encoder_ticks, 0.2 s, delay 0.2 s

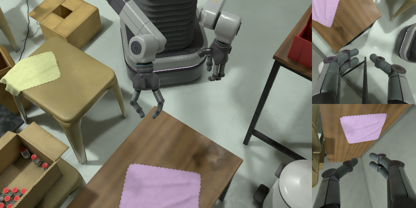R joints 59 10 -55 46 15 -45 -29, 860 -194 753, 68 -3 -73, 23 96 17, 26, tips 0 -23 144, 12 20 146, -12 20 146. L joints 60 -3 -39 50 33 -87 37, 719 63 752, 5 -14 -99, -99 -10 -4, 25, tips 0 22 144, 12 -20 146, -12 -20 146. Torso joints 224. Camera 1572 -267 1925, -54 7 -84, 15 99 -1
2724,2160,1418,2574,2218,1537,1714,26,0,-23,144,12,20,146,-12,20,146,2731,2015,1603,2615,2428,1055,2464,25,0,22,144,12,-20,146,-12,-20,146,224

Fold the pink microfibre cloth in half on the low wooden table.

2721,2163,1419,2581,2216,1533,1716,32,0,-25,145,12,24,146,-12,24,146,2727,2018,1605,2626,2426,1050,2467,32,0,25,145,12,-24,147,-12,-24,147,224
